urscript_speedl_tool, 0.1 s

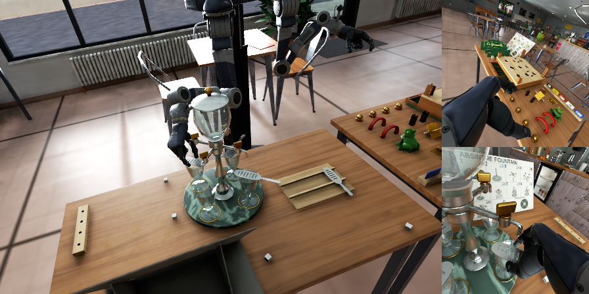R -169 613 744, 35 91 -20, -47 -1 -88, 22, tips 15 22 124, 14 74 126, 6 45 62, -10 42 56, -22 42 51. L 604 451 1252, 7 58 -81, -100 1 -8, 85, tips 15 4 124, 24 -96 126, 7 -96 125, -10 -40 66, -21 -39 59. Base. Camera 765, -6 61 79, 99 10 0

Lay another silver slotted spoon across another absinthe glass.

speedl(in_tool([0.000, 0.000, 0.000, 0.00, 0.00, 0.00]), a=5) # right
rq_move(186) # right
set_thumb([0.000, 0.000, 0.000]) # right
set_index([0.000, 0.000, 0.000]) # right
set_middle([0.000, 0.000, 0.000]) # right
set_ring([0.000, 0.000, 0.000]) # right
set_little([0.000, 0.000, 0.000]) # right
speedl(in_tool([0.000, 0.000, 0.000, 0.00, 0.00, 0.00]), a=5) # left
rq_move(31) # left
set_thumb([0.000, 0.000, 0.000]) # left
set_index([0.000, 0.000, 0.000]) # left
set_middle([0.000, 0.000, 0.000]) # left
set_ring([0.000, 0.000, 0.000]) # left
set_little([0.000, 0.000, 0.000]) # left
set_base([0.000, 0.000, 0.00])
